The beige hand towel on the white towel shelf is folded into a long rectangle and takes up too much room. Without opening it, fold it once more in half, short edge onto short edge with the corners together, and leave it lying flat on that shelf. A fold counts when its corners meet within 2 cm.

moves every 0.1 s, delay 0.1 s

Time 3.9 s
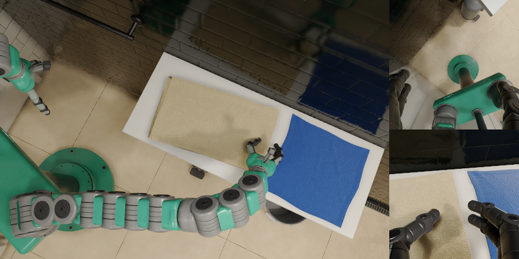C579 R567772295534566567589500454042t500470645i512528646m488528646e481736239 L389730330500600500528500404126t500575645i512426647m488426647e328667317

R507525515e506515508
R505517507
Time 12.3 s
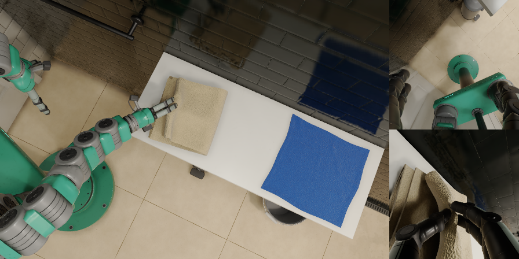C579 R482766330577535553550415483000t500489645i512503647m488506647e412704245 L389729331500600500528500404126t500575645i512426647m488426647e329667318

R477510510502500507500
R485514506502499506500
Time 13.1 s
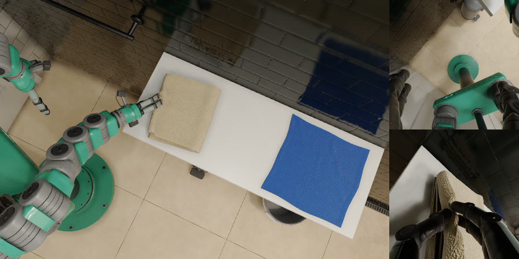C579 R471773335573541555559421481000t500488645i512503647m488507647e411706247 L389729331500600500528500404126t500575645i512426647m488426647e328667317

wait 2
R499501500t500517493i500490495m500488495
Rt500483506i500524506m500521505
Rt500448504i500554505m500551504
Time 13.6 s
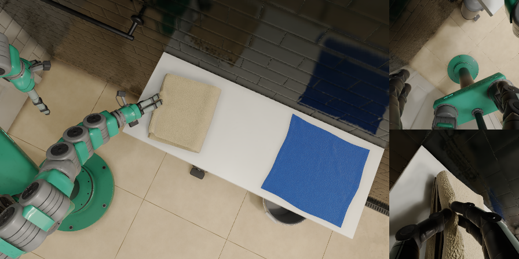C579 R471773335573541555559422481000t500488645i512503647m488507647e411706247 L389729331500600500528500404126t500575645i512426647m488426647e328667317

Rt500441500i500560501m500562498
R499500501i500543496m500547494
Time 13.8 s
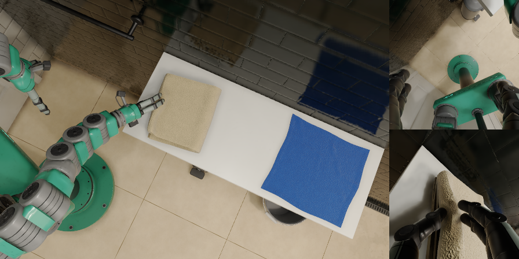C579 R471773335573541555559422481039t500470651i512525653m488527652e411706247 L389729331500600500528500404126t500575645i512426647m488426647e328667318

R497499501t500479494i500527493
R491500502t500486495
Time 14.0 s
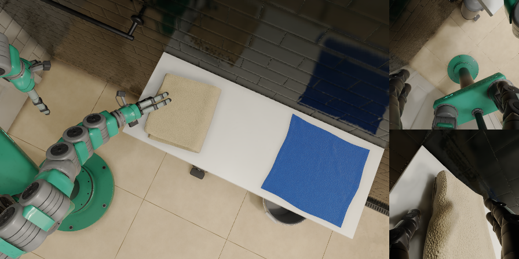C579 R471773335573541555559422480108t500437650i512560651m488565649e411706247 L389729331500600500528500404126t500575645i512426647m488426647e328667317

R485499502500500501500t500485494
R477492500501500504500t500484493
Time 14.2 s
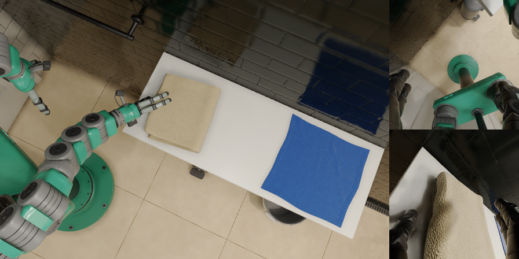C579 R469772336573541555559422480121t500434649i512571648m488573647e410705248 L389729331500600500528500404126t500575645i512426647m488426647e328667318

R472484496502500507500t500485494
R476475489503500511500t500493497e469472483
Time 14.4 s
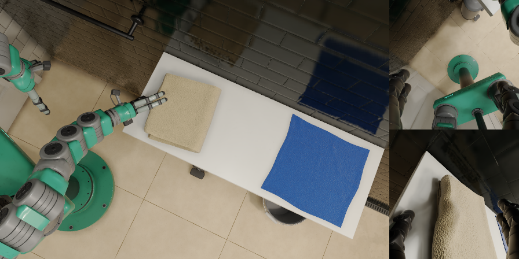C579 R465771336572542555561423480126t500426645i512574647m488573647e407703247 L389729331500600500528500404126t500575645i512426647m488426647e328667318

R484472486504500514500t500503502e466466482
R492475487504500511500t500506503e471471487
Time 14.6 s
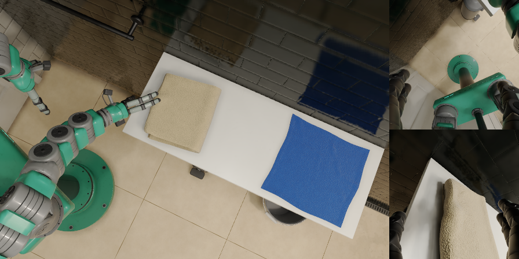C579 R459766334569546555566428478126t500418642i512574646m488573646e400698244 L389729331500600500528500404126t500575645i512426647m488426647e329667318

R497482491503500508500e478480492
R498489492502499507500t500503501e481484498
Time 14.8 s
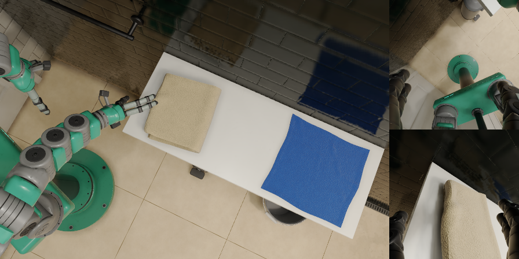C579 R457761331565550557572435476126t500422644i512574646m488574646e393691242 L389729331500600500528500404126t500575645i512426647m488426647e329667318

R498489492502499506500e474482506
R498488492502499506500e465481516
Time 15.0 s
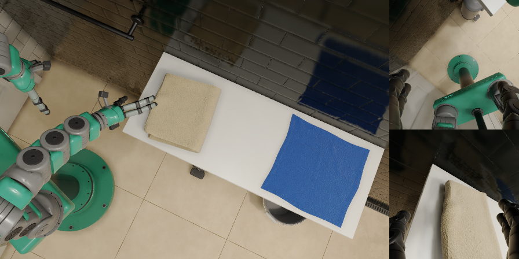C579 R457759329563553557575439475126t500424645i512574646m488574646e390688242 L389729331500600500528500404126t500575645i512426647m488426647e329667317

R500487493503500505500e460484525
R502486493504500505500e460490531
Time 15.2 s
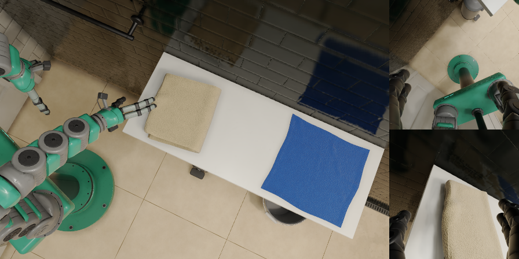C579 R456757328560555558578442474126t500425645i512574646m488574646e382683245 L389729331500600500528500404126t500575645i512426647m488426647e329667317

R503488491503499505500e467496529
R502490491502499506500e481498519
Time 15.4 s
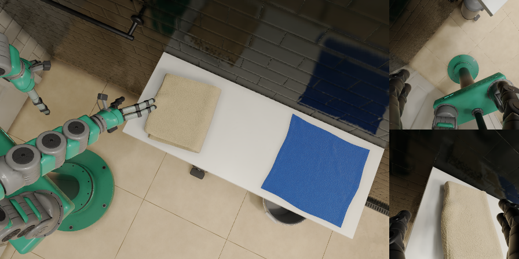C579 R456754327559555559579446472126t500425645i512574646m488574646e373681252 L389729331500600500528500404126t500575645i512426647m488426647e329667317

R502490491502499506500e491498509
R502491490502499506500e497497502
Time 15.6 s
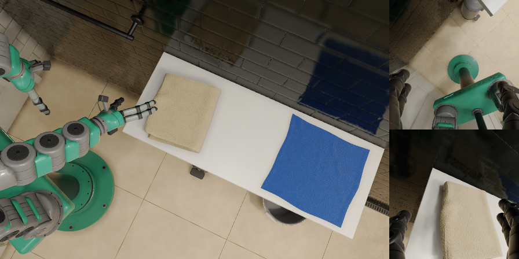C579 R456751325556556560581449472126t500425645i512574646m488574646e368681257 L389729331500600500528500404126t500575645i512426647m488426647e329667317

R504490488502499506500e500496500
R506487486502499507500e503495500
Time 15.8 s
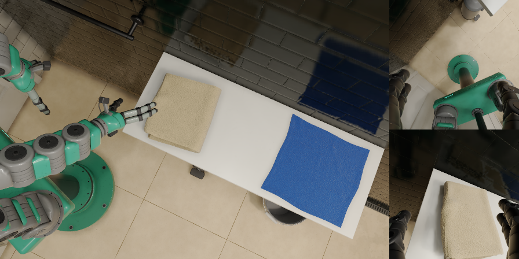C579 R457750323554558561583453471126t500425645i512574646m488574646e367681258 L389729331500600500528500404126t500575645i512426647m488426647e329667317

R507487486502500507500
R504493491
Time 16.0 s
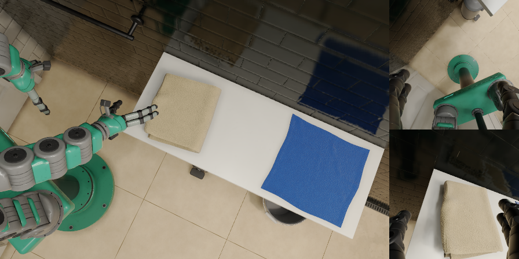C579 R458747320551560562586457471126t500425645i512574646m488574646e367680259 L389729331500600500528500404126t500575645i512426647m488426647e328667317

R501498497501500502500
hold
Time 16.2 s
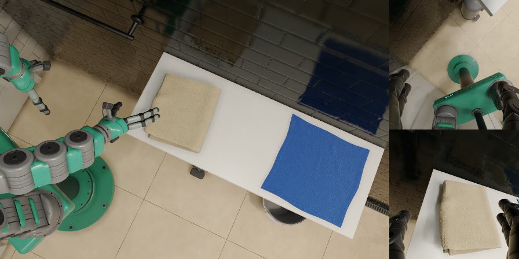C579 R458745318549561562587460470126t500425645i512574646m488574646e368679259 L389729331500600500528500404126t500575645i512426647m488426647e328667317

hold
R501506499497501499500t500505500i500495500m500495500
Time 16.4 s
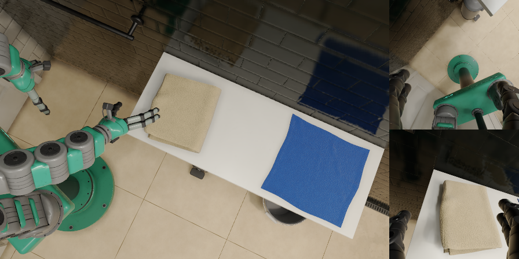C579 R458745318549561563587461470126t500425645i512574646m488574646e368679259 L389730331500600500528500404126t500575645i512426647m488426647e328667317

R501513498494502497500t500511500i500489500m500489500
R501518497491504496500t500512500i500488500m500488500
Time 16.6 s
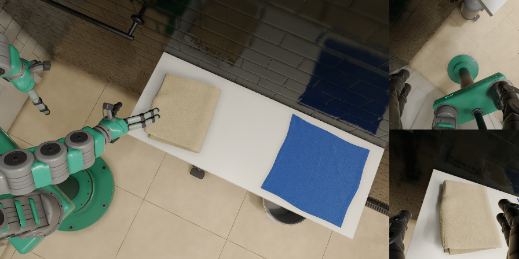C579 R459746318549562561587460470126t500426645i512573647m488572647e368679260 L389729331500600500528500404126t500575645i512426647m488426647e328667317

R501520497490505496500t500510500i500489500m500488500
R501520497490505496500t500507500i500488500m500488500
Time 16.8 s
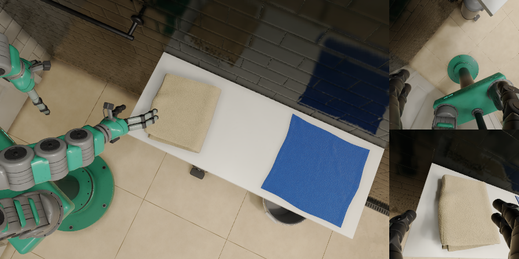C579 R459750317552564557585456471111t500435646i512564647m488563647e366681263 L389729331500600500528500404126t500575645i512426647m488426647e328667317

R501521497490505496500t500505500i500488500m500488500
R501520496489506496500t500505500i500488500m500488500
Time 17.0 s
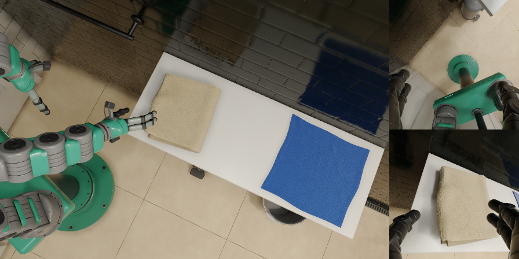C579 R459754317556566550583452471099t500440646i512557647m488556647e364683268 L389729331500600500528500404126t500575645i512426647m488426647e328667317

R501520497489506496500t500506500i500488500m500488500
R501520498489505496500t500508500i500488500m500488500
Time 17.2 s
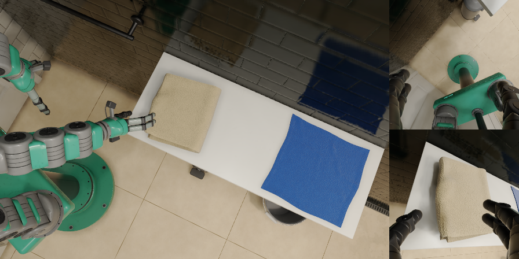C579 R460759315560568543580447472089t500443646i512549647m488549647e361687273 L389729331500600500528500404126t500575645i512426647m488426647e329667317

R501520498490504496500t500509500i500488500m500488500e486527530
R503520499493503498500t500509500i500489500m500490500e494521522
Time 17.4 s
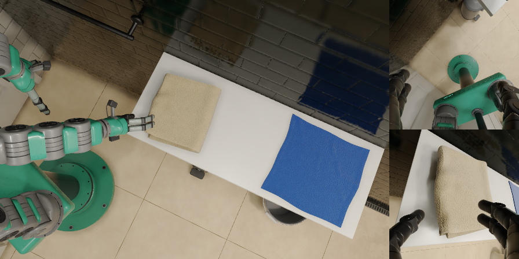C579 R460763315563569535578443473077t500447646i512542647m488541647e358692280 L389729331500600500528500404126t500575645i512426647m488426647e329667317

R505520502497502499500t500509500i500495500m500495500
R507521503t500509500i500496500m500496500
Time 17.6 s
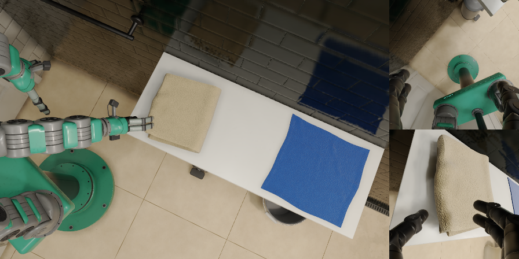C579 R461767314565570530576440475065t500453646i512535647m488535647e356697285 L389729331500600500528500404126t500575645i512426647m488426647e328667317

R507520503t500510500
R506515502t500502500i500497500m500497500
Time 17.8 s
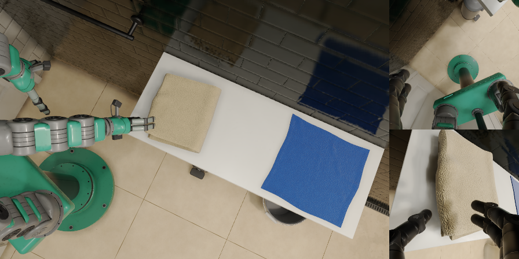C579 R462772315565570529576440475057t500459646i512533647m488533647e359697285 L389730331500600500528500404126t500575645i512426647m488426647e328667317

R504511502t500510498i500490498m500491498
R502506501t500504500i500499500m500500499
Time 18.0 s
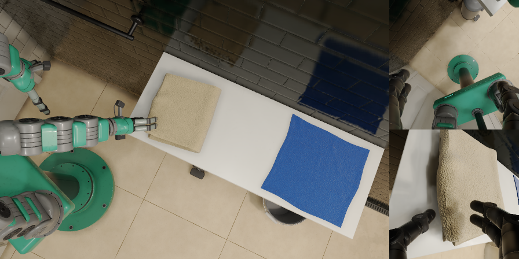C579 R463775316565570529576440475051t500463646i512532647m488531647e363696285 L389729331500600500528500404126t500575645i512426647m488426647e328667317

Rt500508499i500496499m500497499
R500501500t500500501i500504501m500504501
